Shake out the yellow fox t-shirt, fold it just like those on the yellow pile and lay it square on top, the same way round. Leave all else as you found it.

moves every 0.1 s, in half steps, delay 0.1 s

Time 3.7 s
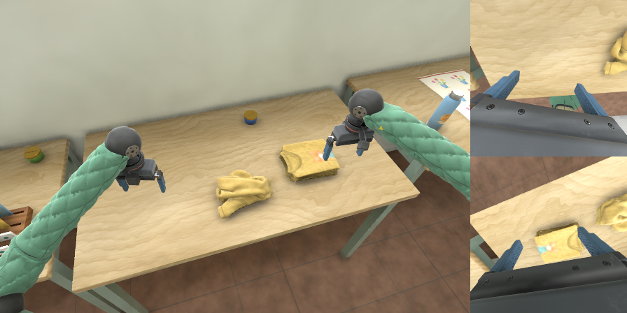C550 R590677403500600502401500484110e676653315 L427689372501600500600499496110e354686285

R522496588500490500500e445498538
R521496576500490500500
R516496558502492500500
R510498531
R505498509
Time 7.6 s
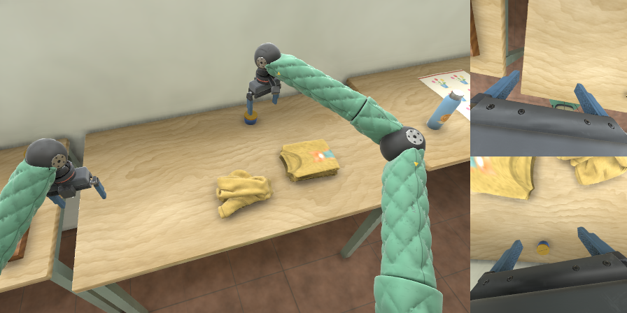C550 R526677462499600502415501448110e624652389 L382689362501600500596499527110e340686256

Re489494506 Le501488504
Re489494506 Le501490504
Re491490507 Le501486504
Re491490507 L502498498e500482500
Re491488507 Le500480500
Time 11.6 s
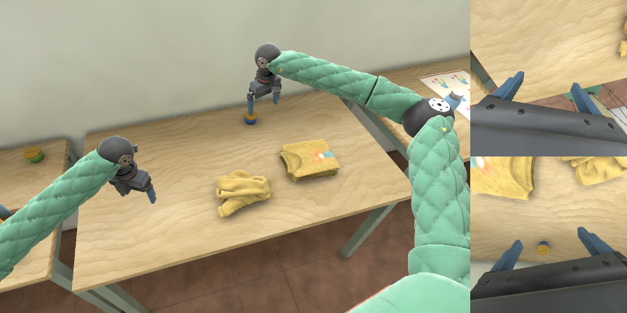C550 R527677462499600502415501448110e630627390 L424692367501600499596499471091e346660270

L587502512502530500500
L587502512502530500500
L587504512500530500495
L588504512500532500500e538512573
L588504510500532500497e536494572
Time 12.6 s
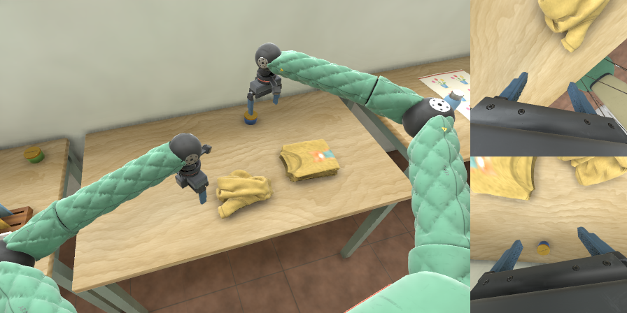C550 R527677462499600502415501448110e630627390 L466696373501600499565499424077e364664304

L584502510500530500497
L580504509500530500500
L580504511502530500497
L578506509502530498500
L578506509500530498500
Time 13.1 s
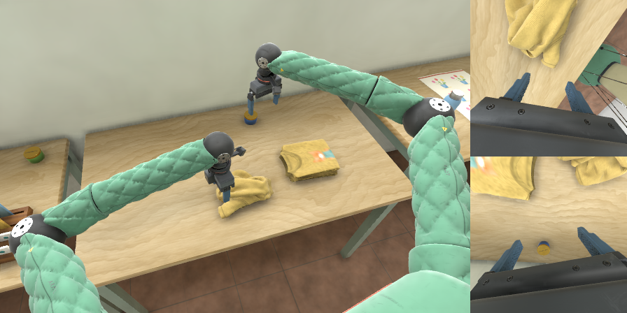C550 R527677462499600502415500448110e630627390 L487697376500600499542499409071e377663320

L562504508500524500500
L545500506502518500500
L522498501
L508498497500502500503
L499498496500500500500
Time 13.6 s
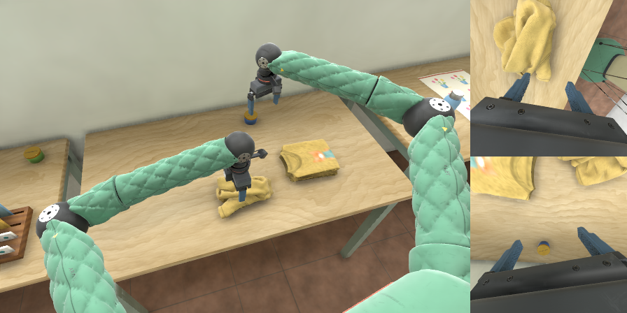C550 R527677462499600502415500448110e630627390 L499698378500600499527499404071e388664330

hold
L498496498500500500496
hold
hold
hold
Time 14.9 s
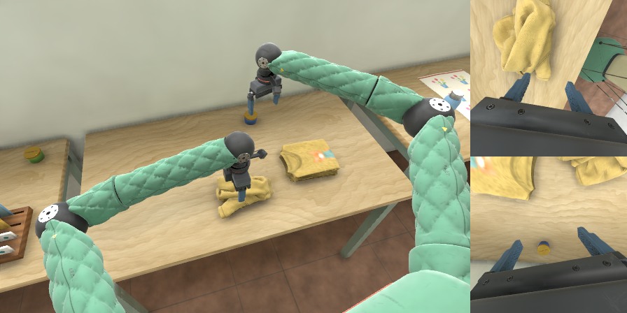C550 R527677462499600502415500448110e630627390 L499698378500600499527499404070e387664330

L505500493504500499500
L511506488510500501493
L516514486515500504500
L518518485519500505493
L518522487519500505500
L515524492519500505496
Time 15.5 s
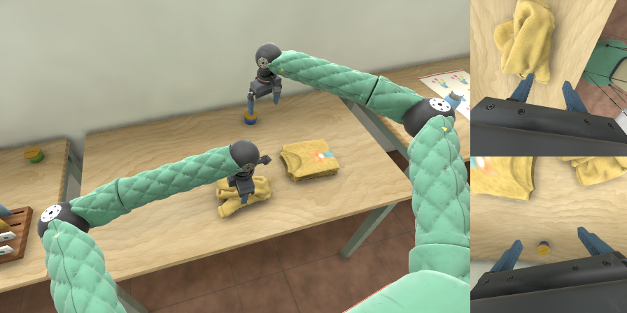C550 R527677462499600502415500448110e630627390 L502701376498600508527509404058e388665330

R498496498 L513528494519500507500e507506505
L511530494521500507496
L509532495521500505500
L508536497519500505494
L504536501519500505500
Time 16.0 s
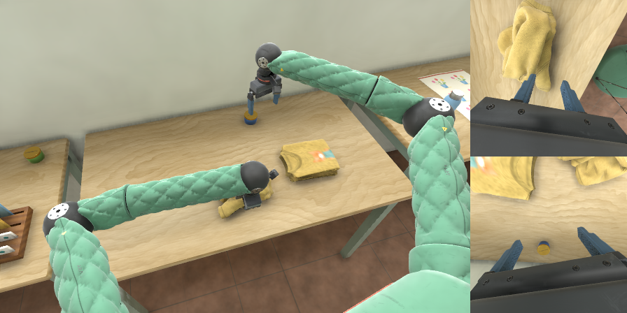C550 R527677462499600502415500448110e630627390 L505709375492596526526527407050e390667331

L503536504519500505500
L499536504517500504500
L497540505510500503500
L494546513
L493548521502500502500
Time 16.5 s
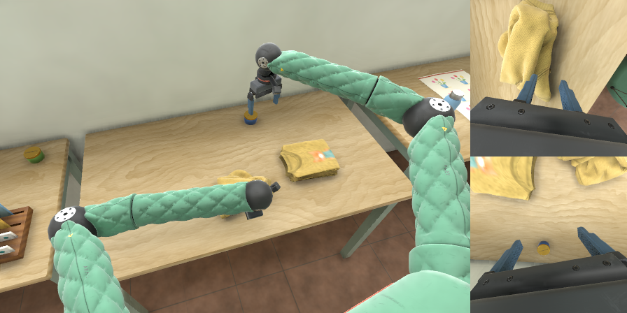C550 R527676462499600502415500448110e630627390 L506720376489591539525541412044e391672330

L493538519
L494528515
L495512507
hold
hold
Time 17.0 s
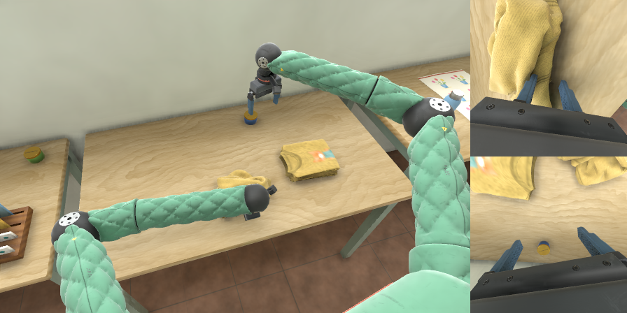C550 R527677462499600502415500448110e630627390 L504729381488591540525541412044e391676329

hold
L500498498500500500491
L500500500500500500482
L500502498
L500502498500500500476
L500502498
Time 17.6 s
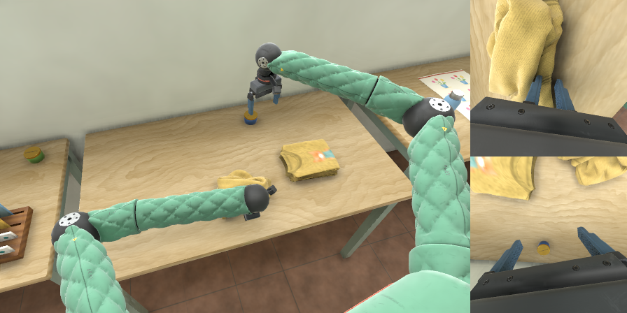C550 R527677462499600502415500448110e630627390 L504730381488591540525541412018e391676329

L500502498500500500492
L498502498
L498502498500500500495
L500502498500500500495
hold
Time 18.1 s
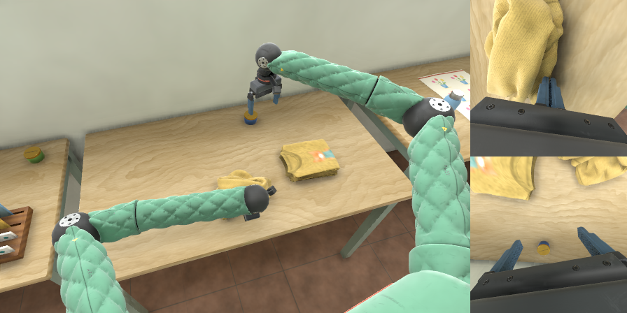C550 R527676462499600502415500448110e630627390 L504731381488591539525541412002e391677329

L500500498
hold
hold
hold
L495480495
L491462493e488478500
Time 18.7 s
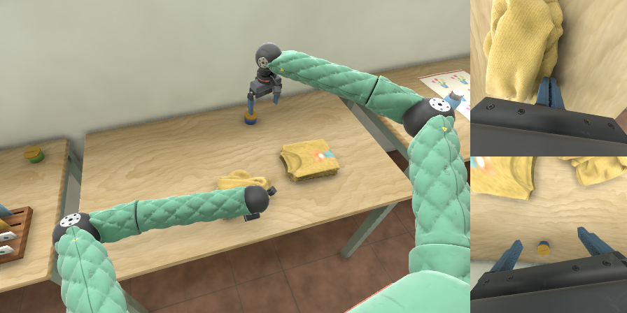C550 R527676462499600502415500448110e630627390 L504731381488591539525541412002e392677329

L487442492
L484432488
L480424489
L481424491
L479424491
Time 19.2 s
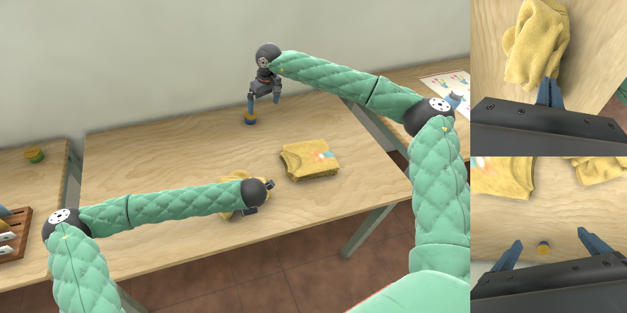C550 R527676462499600502415500448110e630627390 L501718379488591539524541412002e388670328

L479428491
L476426489e477460491
L475424491e474458489
L477424491e476462489
L477428491e482464490
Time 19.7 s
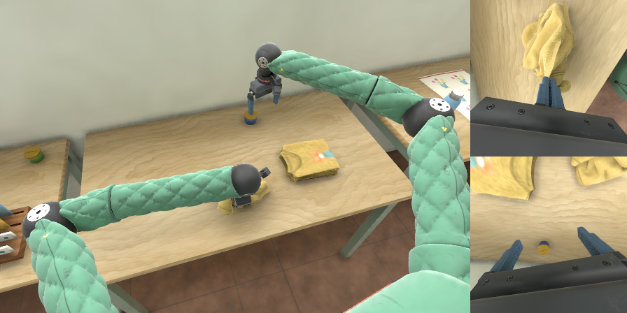C550 R527677462499600502415500448110e630627390 L495699378488591540524541412002e383659327

L477428491500500500500
L475428493
L475428491
L470428490
L470432490e475452479
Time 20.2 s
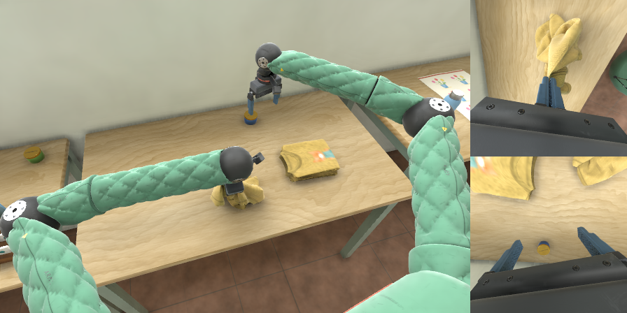C550 R527677462499600502415500448110e630627390 L489681376488591540524541412002e378649324

Re481506507 L471428492e472424476
Re481506507 L470430490e474430473
L470432490e478454475
L469430492e478466475
L465428495e476474473
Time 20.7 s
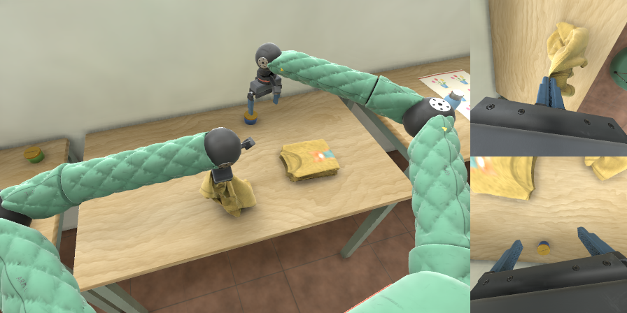C550 R527676462499600502415501448110e630627390 L482664374488591540524541412002e372633318

L463428493e478478473
L463430493e478480473
L463430493e479462469
L465430495e478436461
L464428491e480442460
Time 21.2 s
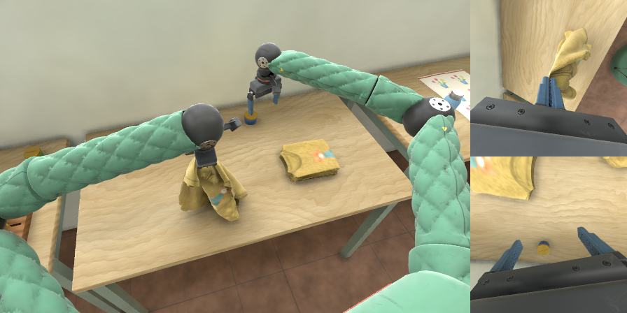C550 R527676462499600502415501448110e630627390 L473646373488591539524541412002e366623311

L466430491e483464468
L463434493
L459434496
L459434496
L461438493
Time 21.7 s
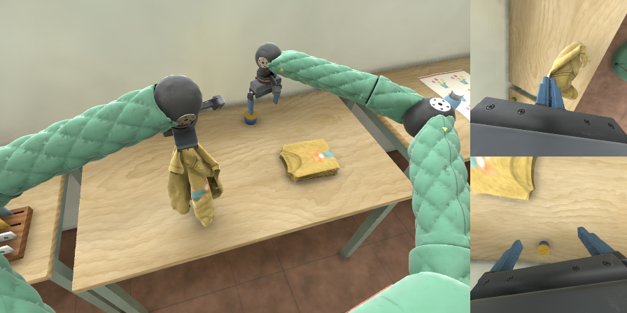C550 R527676462499600502415500448110e630627390 L463629372488591539525541412002e362612301

L469446494e489488479
L479462495e491480479
L490478497e496482486
hold
hold
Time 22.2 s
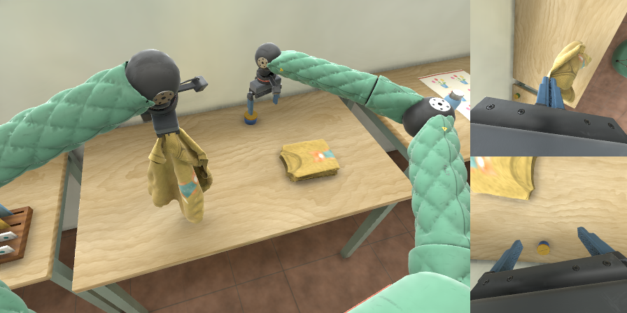C550 R527676462499600502415501448110e630627390 L456619372488591539525541412002e359606295

hold
hold
hold
L503498495
hold
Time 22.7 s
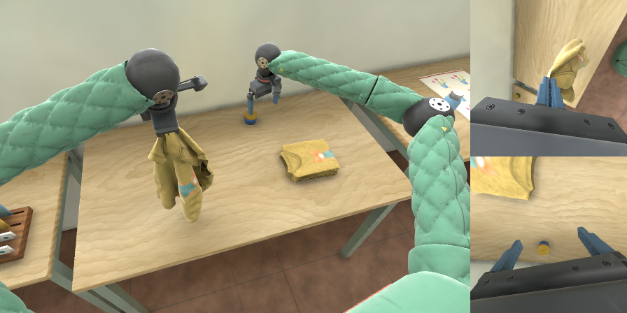C550 R527677462499600502415501448110e630627390 L456619372488591539525541412002e359606295

hold
L502496498
hold
hold
hold
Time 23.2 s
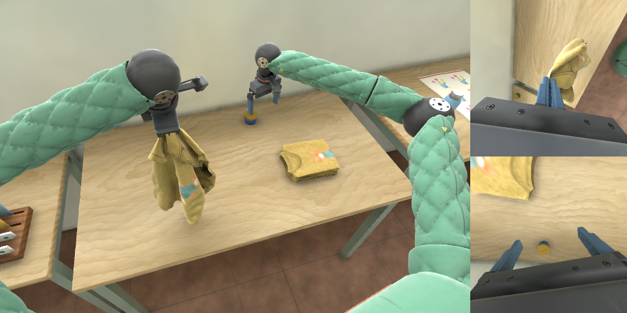C550 R527676462499600502415501448110e630627390 L456619372488591539525541412002e359605295

hold
hold
hold
hold
hold
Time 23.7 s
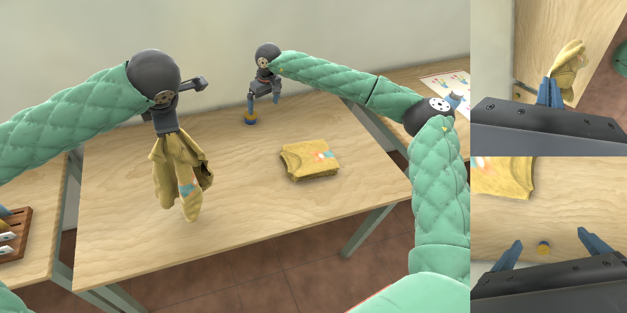C550 R527676462499600502415501448110e630627390 L456619372488591539525541412002e359605295

hold
hold
hold
hold
hold
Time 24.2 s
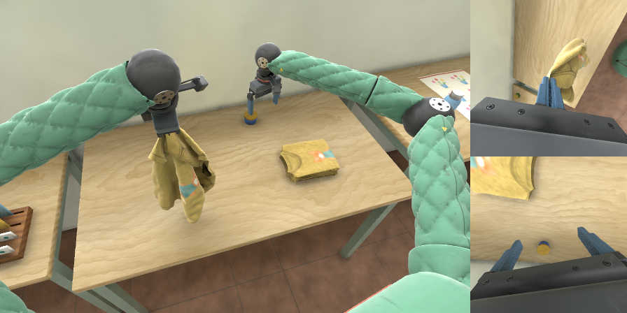C550 R527676462499600502415501448110e630627390 L456619372488591539525541412002e359605295

hold
hold
hold
hold
hold
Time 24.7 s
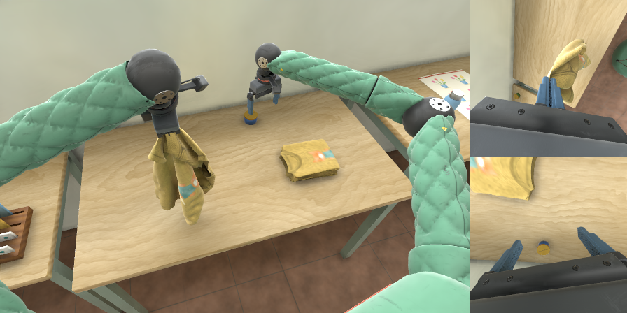C550 R527676462499600502415501448110e630627390 L456619372488591539525541412002e359605295

hold
hold
hold
hold
hold
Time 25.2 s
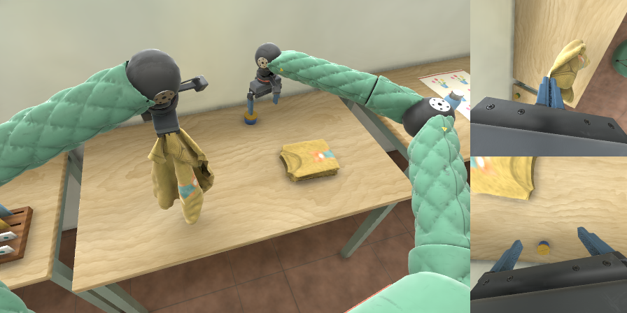C550 R527676462499600502415501448110e630627390 L456619372488591539525541412002e359605295

hold
hold
hold
hold
hold
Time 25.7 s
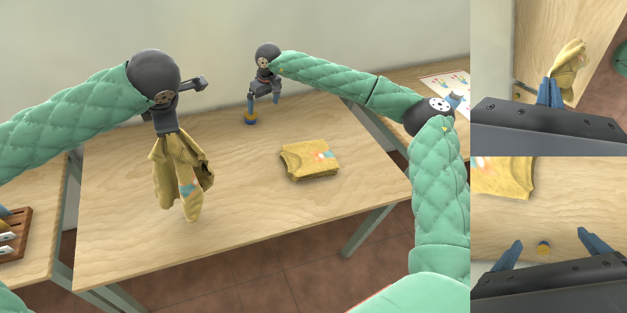C550 R527676462499600502415501448110e630627390 L456619372488591539525541412002e359605295

hold
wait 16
R498498488496504503500
R495498477491510505500
R493500463485514510500
R490502455482518513494
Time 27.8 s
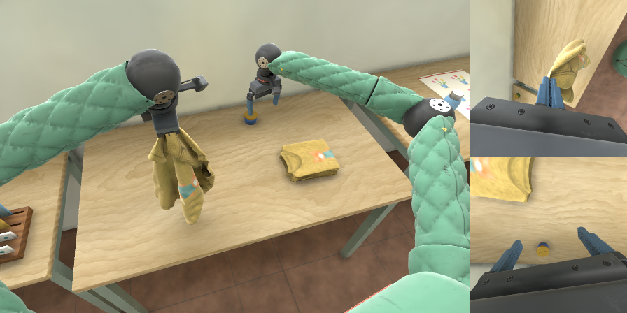C550 R526677460498600499413498451110e631628390 L456619372488591539525541412002e359605295

R489504453480520513500
R485504454478520513500
R485504454478520513500
R483500454478520513496
R486500456478520513500
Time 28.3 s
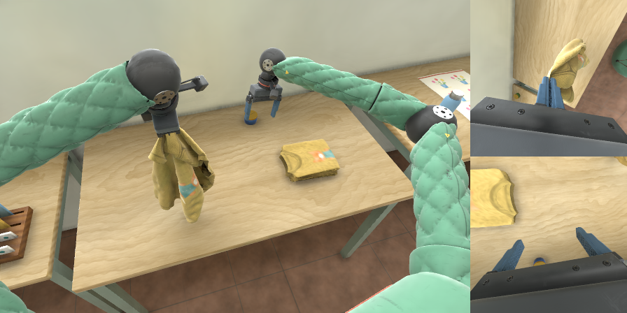C550 R523678449485597483407480468104e635633389 L456619372488591539525541412002e359605295

R486498456480520515500
R485500454480520515500
R483500452478520513495
R483500454478520513500
R484498456478520513500
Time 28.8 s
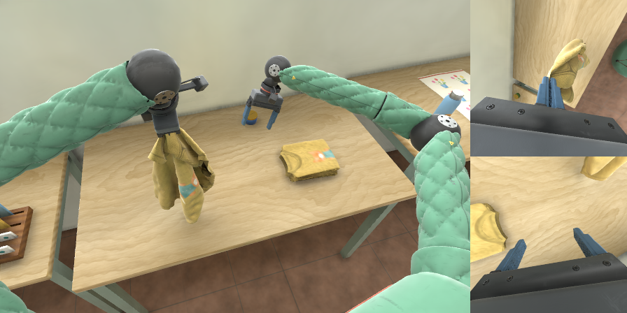C550 R519679437469590470407465490095e640640387 L456619372488591539525541412002e359605295

R484498458480520513500
R482496456480520515496
R484498458480520515500
R484500458478520513500
R484498460478520513500
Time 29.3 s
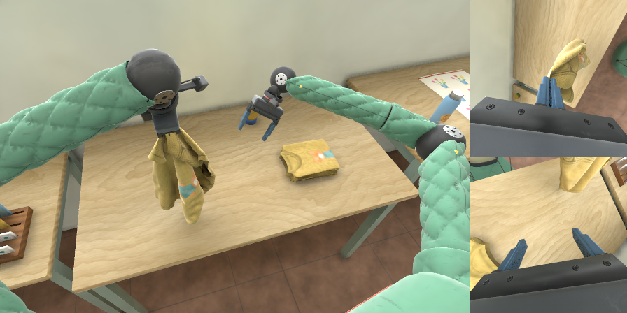C550 R514679426452579461412454514091e647647383 L456619372488591539525541412002e359606295

R486500458478520513496
R486498460478520515500e518528487
R484498458478520515500
R484496460480520513500
R486498460480520513495
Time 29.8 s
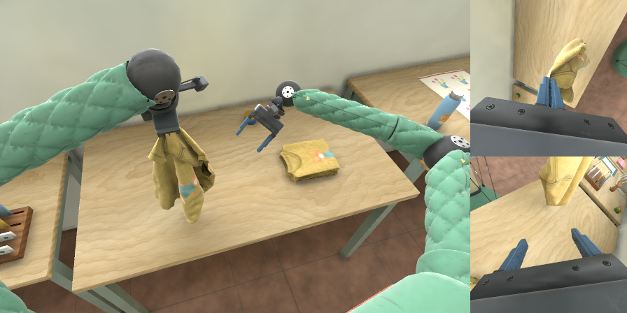C550 R510680416436564457423449539087e654653379 L456619372488591539525541412002e359605295

R486498460480520513500
R486500460480520515500
R484496458478520515500
R486498460478520513496
R487498461480520513500
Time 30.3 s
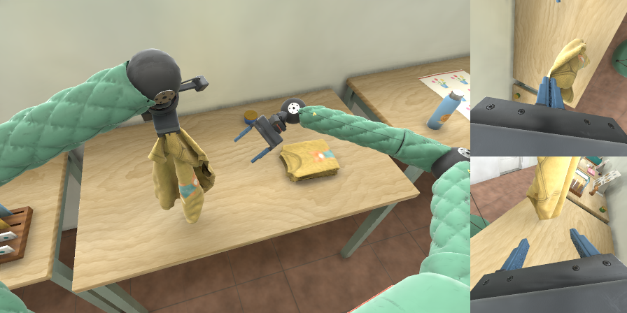C550 R506680406422548460438450561082e661660374 L456619372488591539525541412002e359605295

R485500462480520513500
R486500460480520513500
R489498461480520515492
R487498461480520515500
R486498460478520513500e512526484
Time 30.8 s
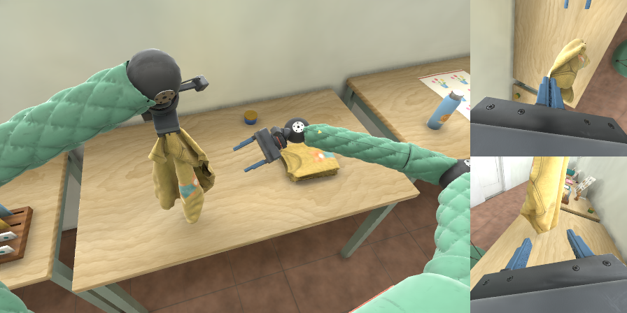C550 R502680397411531468456457579070e667667368 L456619372488591539524541412002e359605295

R485496462478520513500
R487496463480520513500
R490498469485516510500
R493500479489512508500
R496500488
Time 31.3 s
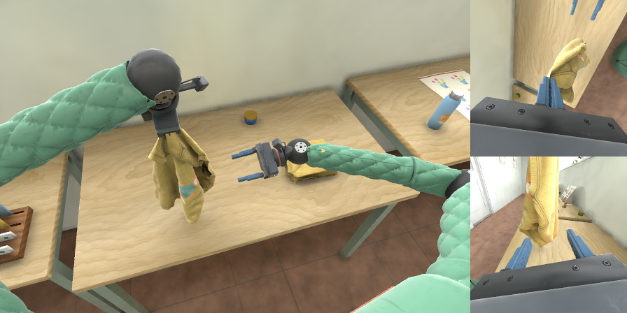C550 R499680388403516480475468591070e671672363 L456619372488591539524541412002e359606295

hold
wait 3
R499496496
R497496496
R495494495
hold
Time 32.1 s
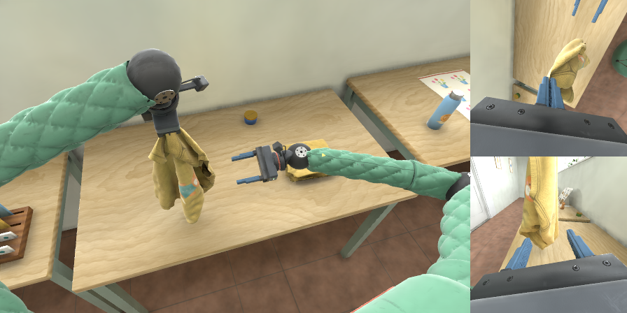C550 R499680387403514482478470593070e672674362 L456619372488591539524541412002e359606295

R497496496
hold
hold
R495496497500494500500
R491496495500488500500
R485496494502482500500
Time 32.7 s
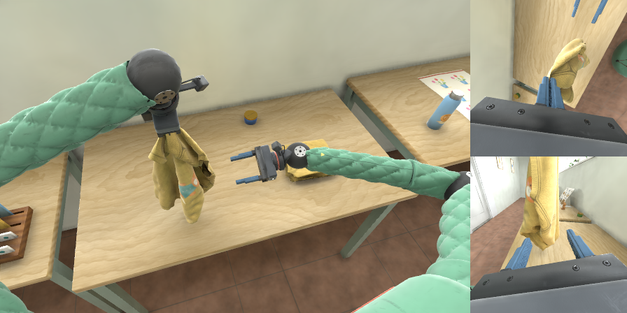C550 R498680386403514479476470592070e671674363 L456619372488591539525541412002e359606295

R479496493502480500500
R473496492502478500500
R471496492502476500505
R469496492504476499500
R467494493504476499500
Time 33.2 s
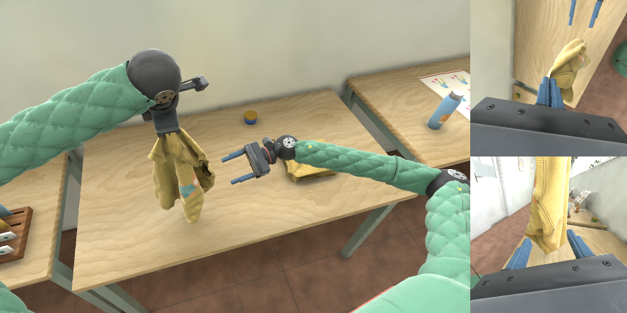C550 R492680386409515461459469585070e662678368 L456619372488591539525541412002e359606295

R465494493502478500500e434506535
R460496491502480498500
R453500482502488498500
R447504471
R455506468
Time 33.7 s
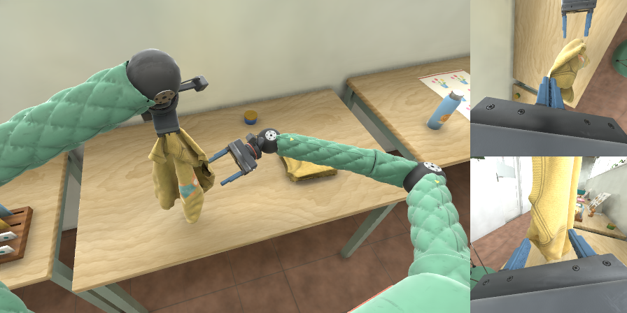C550 R481680383416516448445468577075e648679376 L456619372488591539525541412002e359606295

R470504474
R486502484
hold
hold
hold
hold
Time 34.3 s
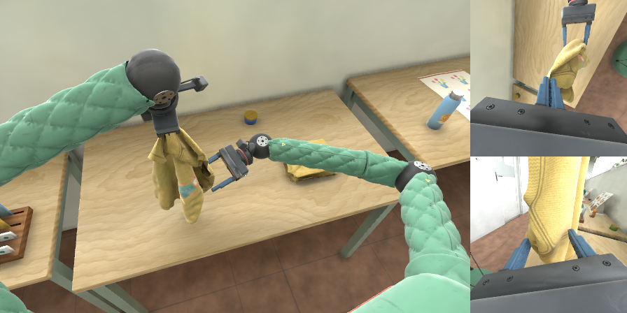C550 R476681379416516448446468577075e642681378 L456619372488591539525541412002e359606295

hold
R502498500
hold
hold
hold
R502498498500500500485
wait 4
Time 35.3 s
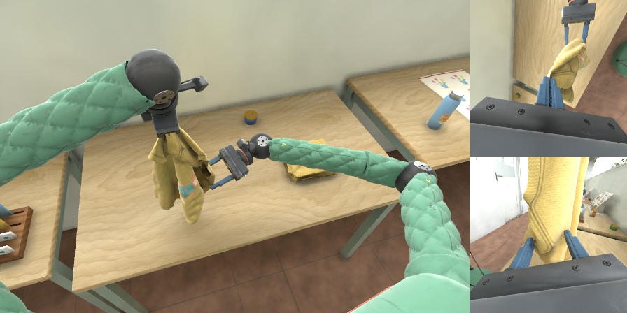C550 R476681380416516448446468577060e642681378 L456619372488591539525541412002e359606295

hold
R500496498500500500485
hold
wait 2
R502498498500500502490
R502498498500500502490
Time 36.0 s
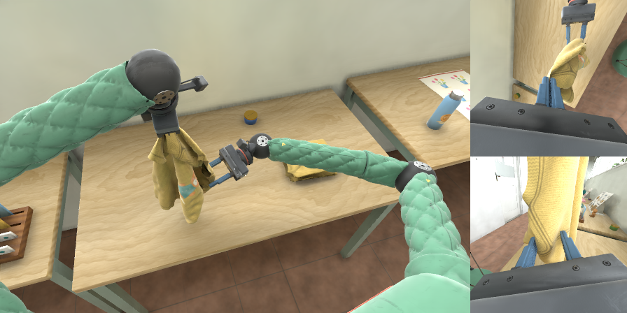C550 R476681380416516448446468577045e642681378 L456619372488591539525541412002e359606295

R502498498500500500495
hold
hold
hold
R500496498500500500490
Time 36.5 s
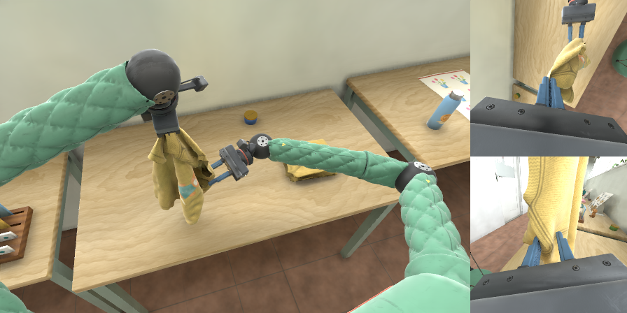C550 R476681380416516448446468577030e642681378 L456619372488591539525541412002e359606295

R500496498500500500490
R502496498500500500495
R502498498
hold
hold
R502496498502500500492
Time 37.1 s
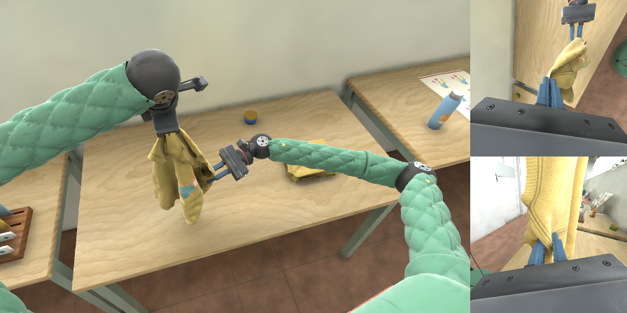C550 R476681380416516448446468577015e642681378 L456619372488591539525541412002e359606295

R502496498502500500492
R502496498500500500495
R500498498
hold
hold
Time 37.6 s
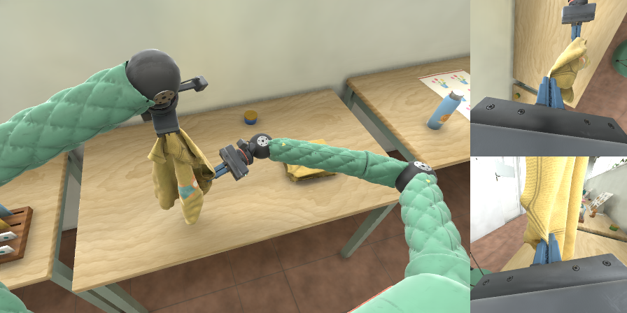C550 R476681380416516448446468577003e642681378 L456619372488591539525541412002e359606295

hold
hold
hold
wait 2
R512488500503504495500
R523478503507508489500 L499496496
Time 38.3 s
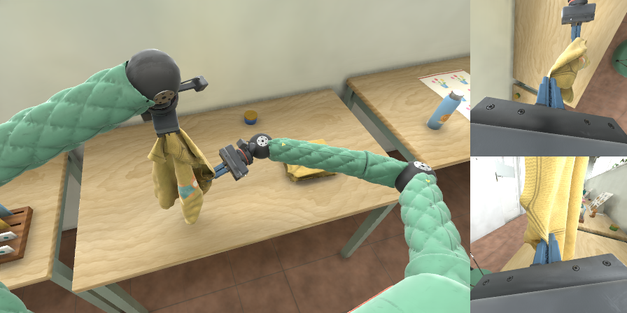C550 R476681380416516448446468577003e642681378 L456619372488591539525541412002e359606295

R535468507510512482500 L499496496
R540462509511514480500e539408507 L497496496
R544458510513516478500e541394504 L495498497
R542458510515516476500e538398501 L493500495
R540458509515516476500e532402498 L493502495
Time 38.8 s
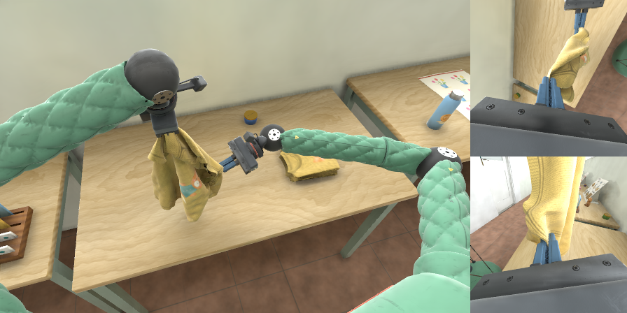C550 R484674381415532459449469580003e653661378 L455619372488591539524541412002e359606294

R539458507513516476500 L491500495
R537458507513516476500 L491500495
R535456507513516476500 L493500495
R531456508513518476500 L495500495
R529458506513518476500 L493500495
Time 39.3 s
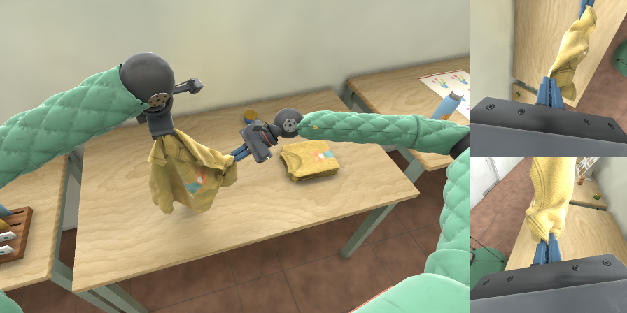C550 R493663384419553476455469584003e661636376 L453620371488591539525541412002e357607292

R527454506515516476500 L493502495
R523454505515516476500e495420493 L493502495
R517452504513516476500 L493502495
R512454502513516476500 L491502495
R510454503513518476500 L491504495
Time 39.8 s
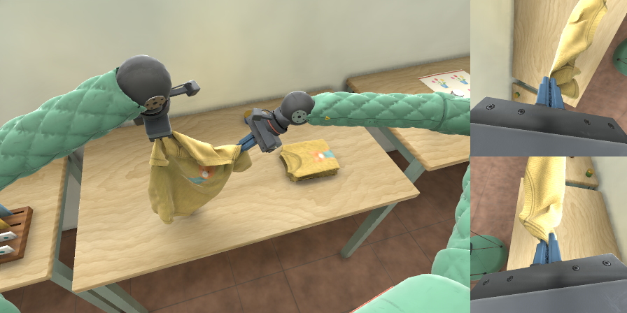C550 R499653385430571494461468587003e663614372 L452621370488591539525541412002e356608291

R510454503515518476500 L491506495
R510454501513516476500 L493506495
R510452501513516476500 L493504495
R510452499513518476500e463430497 L493506495
R512452498515518476500e461426493 L493506495
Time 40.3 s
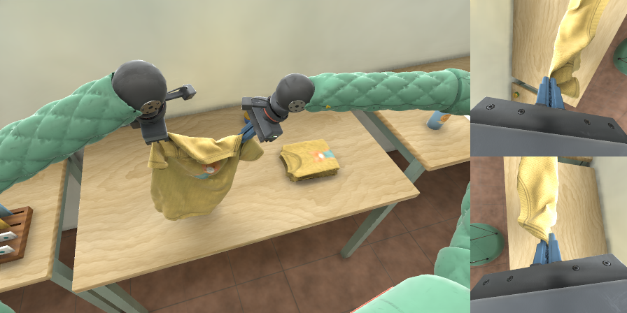C550 R501642386447584512467466588003e657597371 L449623370488591539525541412002e355610289

R510452499515516476500 L493508495
R508452499513516476500 L493508495
R508452497513516476500 L493510495
R510450497513518476500 L491510495
R512450496513518478500 L491508495
